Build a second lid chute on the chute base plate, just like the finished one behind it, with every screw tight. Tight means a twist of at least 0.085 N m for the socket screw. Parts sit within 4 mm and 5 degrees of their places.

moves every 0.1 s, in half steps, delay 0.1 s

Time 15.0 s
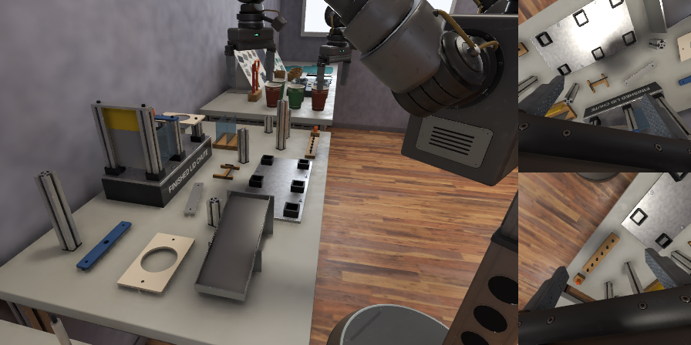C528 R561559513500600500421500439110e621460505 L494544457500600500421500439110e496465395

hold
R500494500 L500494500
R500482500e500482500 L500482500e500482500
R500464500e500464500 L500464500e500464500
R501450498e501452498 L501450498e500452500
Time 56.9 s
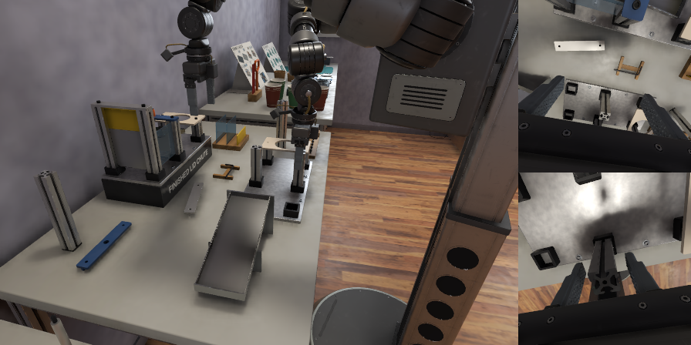C528 R530602454499600500524500597058e533505508 L460563463500600500524500597110e473475405

R502450501
R502436501
R503442507500494500468
R504458519500484500500
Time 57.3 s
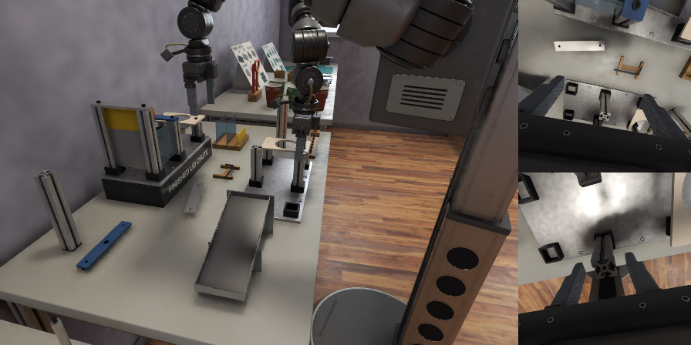C528 R530594454499600500524500597058e533498509 L460563463500600500524500597110e473475405

R511478538501472498500
R517494556501460498500
R522504571500448500500e524488567
R526512585500436500500e531492574
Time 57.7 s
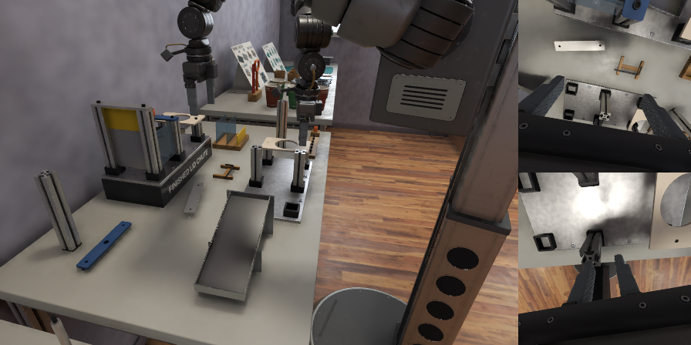C528 R532588461499600501505499600026e536493516 L460563463500600500524500597110e473475405

R529518596500428500500
R530524602501422498500
R530526602501422498500
R532530603501422498500
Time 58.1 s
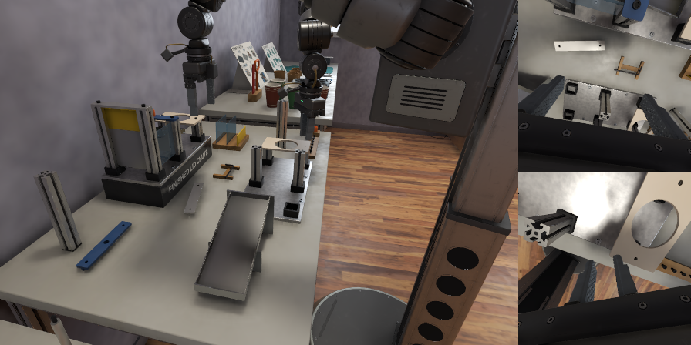C528 R538591480499600500457500590026e544493533 L460563463500600500524500597110e473475405

R533534601500422500500
R531536600500422500500
R530542595500428500500e568526572
R526554585501436498500
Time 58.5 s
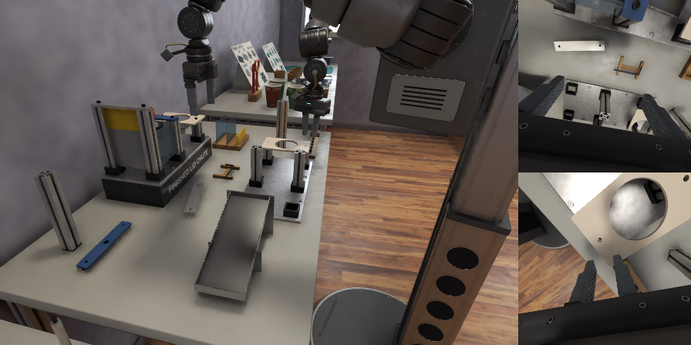C528 R544598501500600500416500554026e558498552 L460563463500600500524500597110e473475405

R522562571500446500500
R515562555500456500500
R510552540502468501500
R509536527502480501500
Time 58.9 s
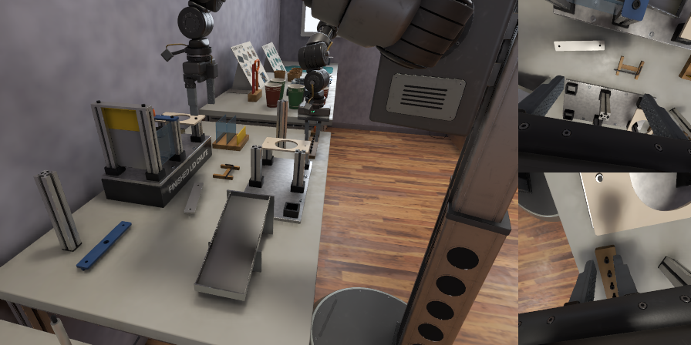C528 R549610517500600500401500517026e569506563 L460563463500600500524500597110e473475405

R506520513500488500500
R501508506
R500502500
hold
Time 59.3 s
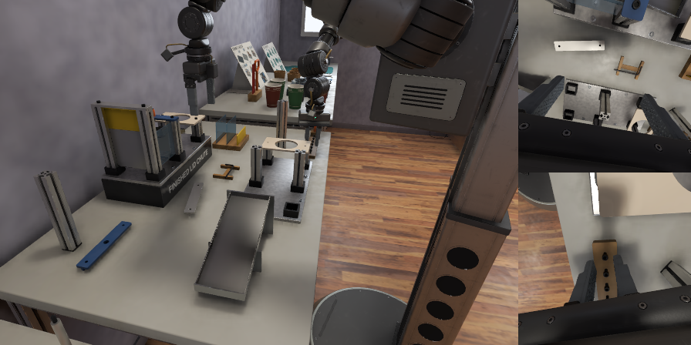C528 R550615520500600500400500506026e572510565 L460563463500600500524500597110e473475405

hold
hold
R500512500
R498524499
R498530499
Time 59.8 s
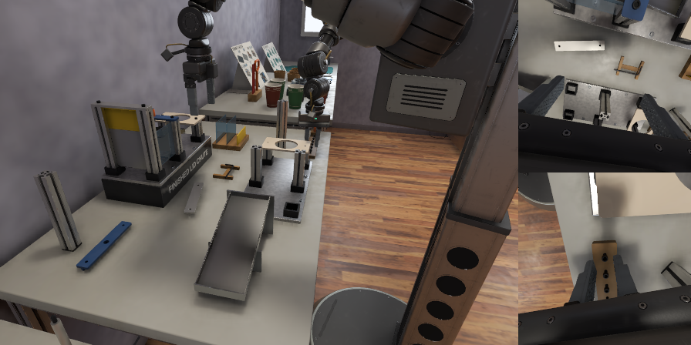C528 R550617520500600500400500507026e572510565 L460563463500600500524500597110e473475405

R499524502
R502514501
Re507510504
hold
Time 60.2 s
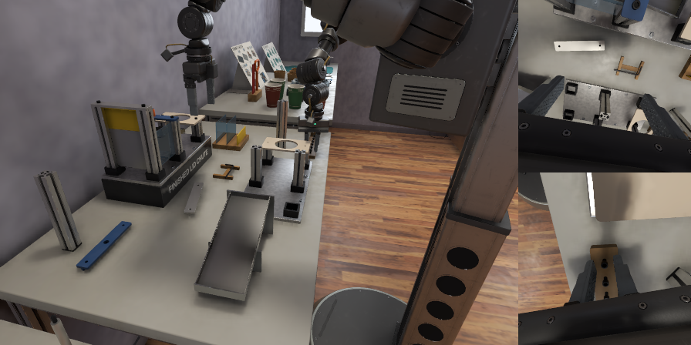C528 R550621520500600500400500507026e572515564 L460563463500600500524500597110e473475405

R500500500502500501474
hold
hold
hold
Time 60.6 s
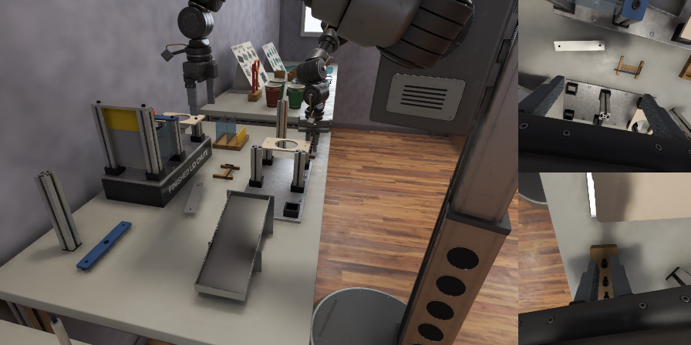C528 R550621520500600501400500507011e572516564 L460563463500600500524500597110e473475405

hold
hold
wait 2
R500484500
R500466500
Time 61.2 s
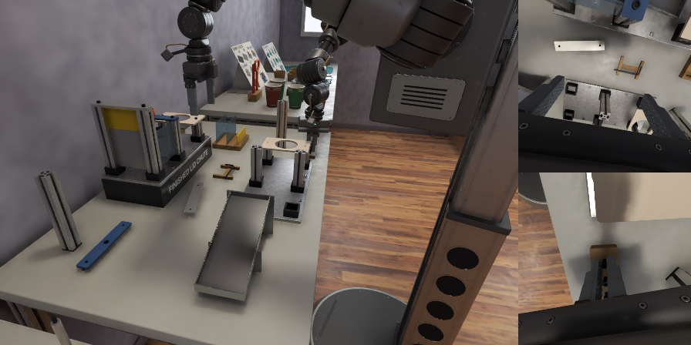C528 R550621520500600501400500507009e572516564 L460563463500600500524500597110e473475405

R500444500
R500430500
R500426500
R501430498
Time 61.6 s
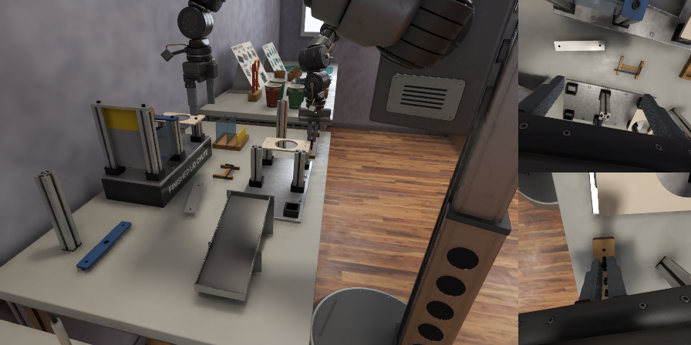C528 R550609520499600501400499507009e573508565 L460563463500600500524500597110e473475405

R501446498
R500464500
hold
R502496501
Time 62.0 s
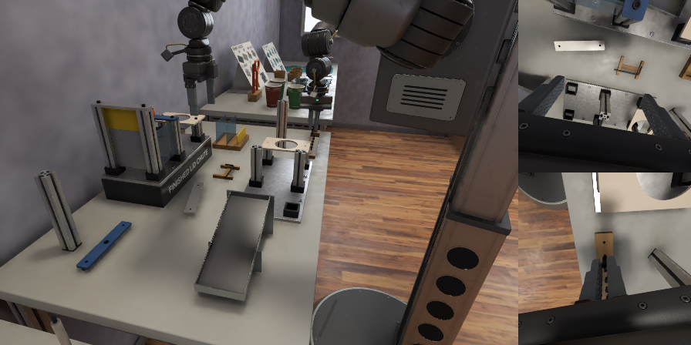C528 R550599520500600501400499507009e574499566 L460563463500600500524500597110e473475405

hold
hold
B499500501
B492500507
B478500518
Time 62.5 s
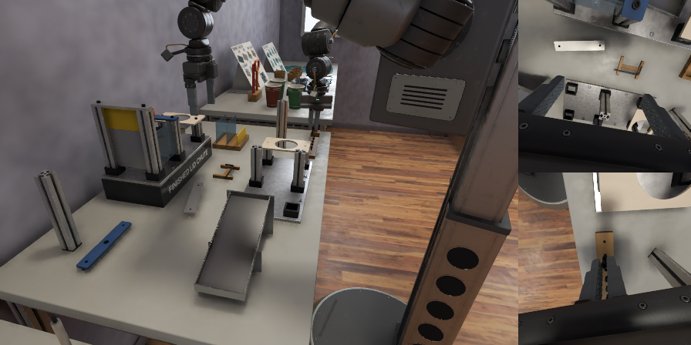C528 R550599520500600501400500507009e574498566 L460563463500600500524500597110e473475405

B463499534
R507494493 L509492489 B451497550
B443496557
B439496557
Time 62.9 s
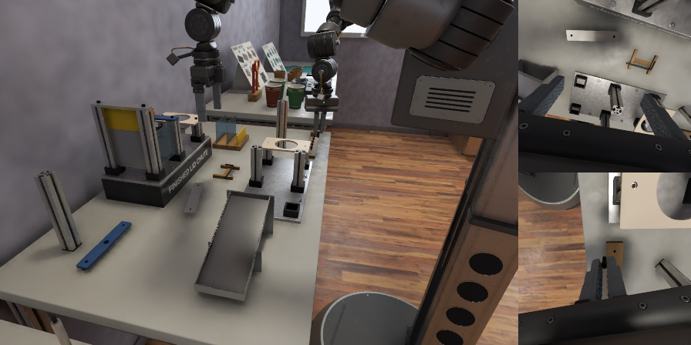C528 R555600511500600500400500501009e577498557 L469564448501600499518501598110e486475391

R501498498 B441496554
B448496548
B459496538
R495504504498500499500 B473497523
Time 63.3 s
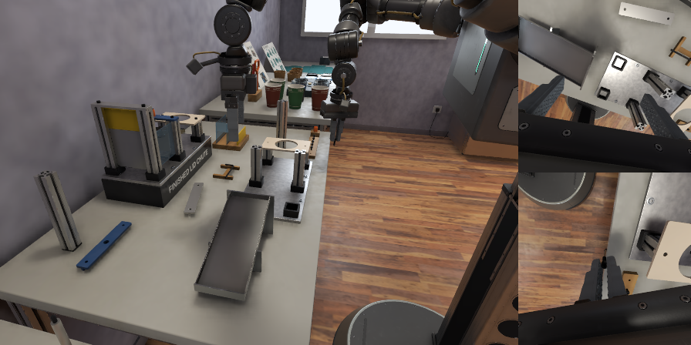C528 R565598489499600501401499486009e579498540 L489563414500600500503500600110e513475362

B488498509
R496502502 L494504506
Re500492500
hold
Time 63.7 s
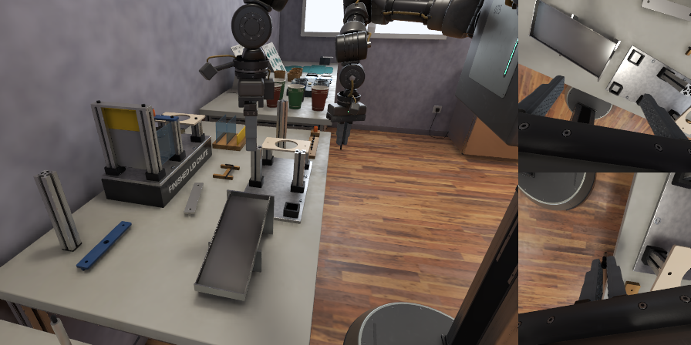C528 R567598484500600500402500482009e580498535 L495563405500600500499500600110e521475354

R503498499
hold
hold
hold
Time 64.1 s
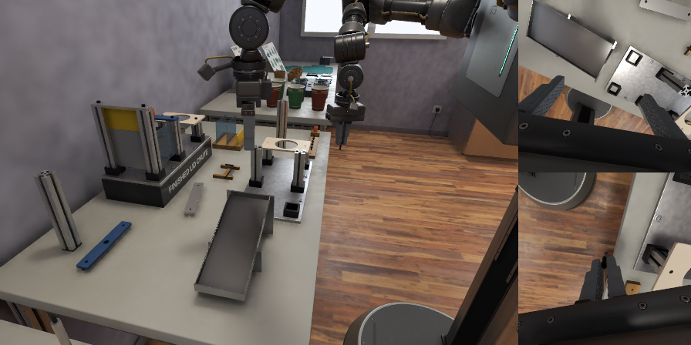C528 R568599485500600500402500482009e580497535 L495563407500600500499500600110e521475355

hold
hold
R500498500 B500500500
R492496502500494500500
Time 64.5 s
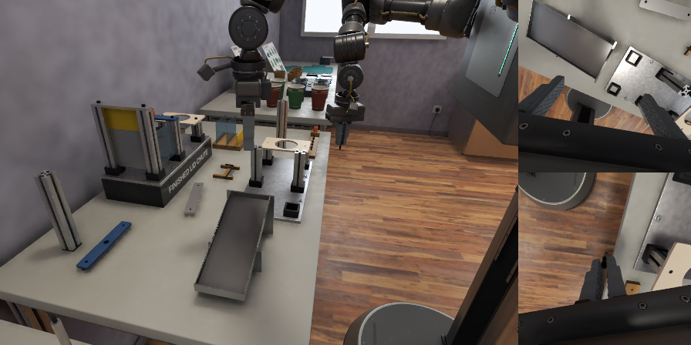C528 R567599485500600500402500482009e580497535 L494563407501600500499500600110e521475355

R480494506500486500500
R465494511500478500500
R450492516500470500500
R436488519500460500500
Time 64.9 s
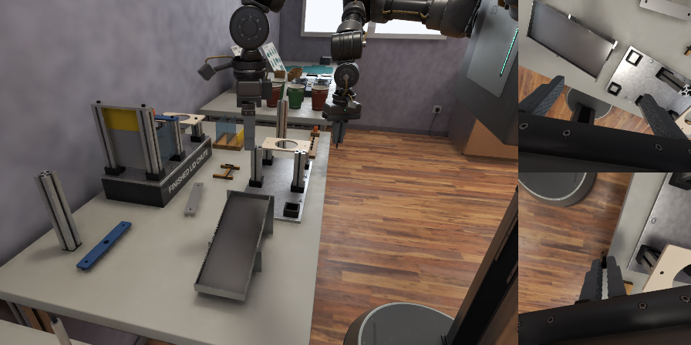C528 R563598486500600500404500473009e580496535 L495563407500600500499500600110e521475355

R427486522500452500500
R427486522502454501500
R432488521502458501500
R444490517500466500500
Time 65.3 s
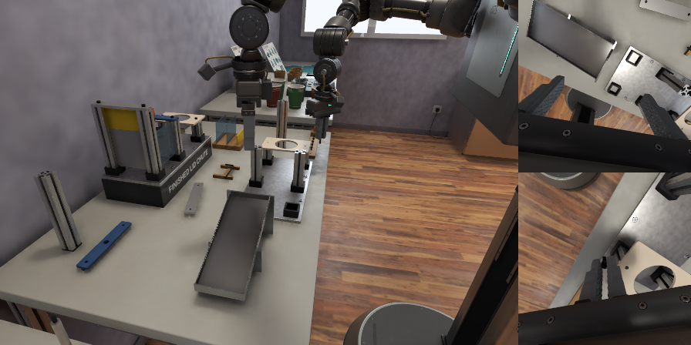C528 R549595490500600500416500445009e579494533 L494563407500600500499500600110e521475355

R461496513500474500500
R477504507500484500500
R491512504500492500500
R497510501
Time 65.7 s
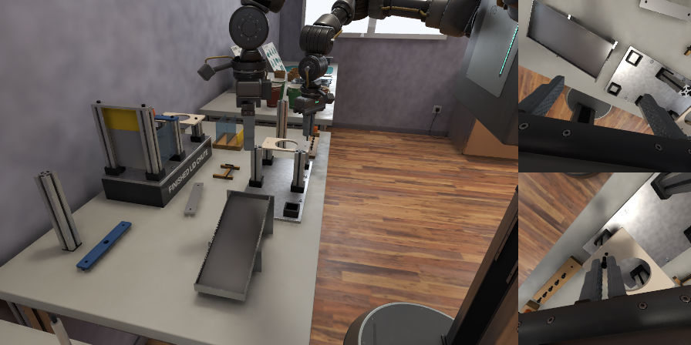C528 R540595493500600500429500430009e577493530 L494563407500600500499500600110e521475355

hold
hold
hold
R500504500499502502500
R497510501499504502500
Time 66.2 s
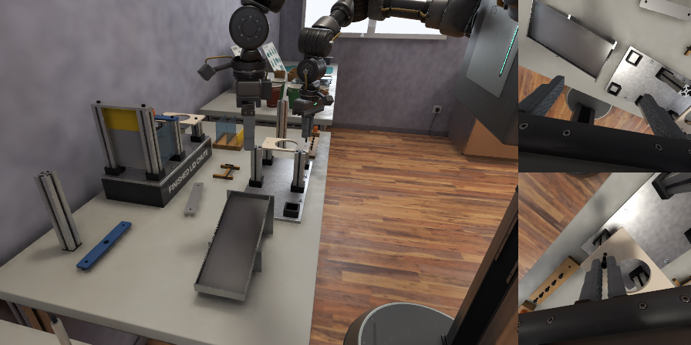C528 R540596493500600500429500429009e576494530 L494563407500600500499500600110e521475355

R497514501500506500500
R498512499502506501500
R501514498
R501514498e496504495
